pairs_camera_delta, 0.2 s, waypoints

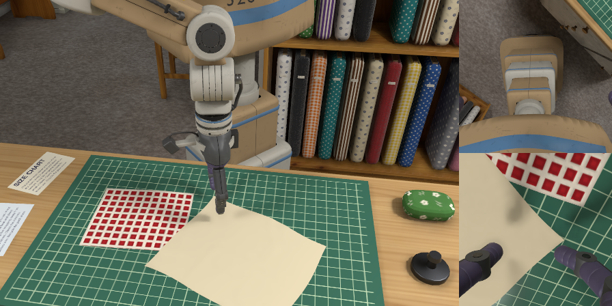R -24 73 812, 1 79 61, -20 -60 77, 46, tips 0 -38 146, 0 25 147. L 152 -342 832, 1 79 61, -81 37 -45, 126, tips 0 75 146, 0 -74 147. Camera 598, -1 -79 -61

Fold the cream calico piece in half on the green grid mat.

R: position x=+0 y=+5 z=+5 rotation rx=-0.1 ry=+0.1 rz=-0.1 grip=-14 thumb thumb_x=+0 thumb_y=+12 thumb_z=+0 index index_x=+0 index_y=-5 index_z=+0 | L: position x=+0 y=+0 z=+0 rotation rx=-0.1 ry=+0.0 rz=+0.1
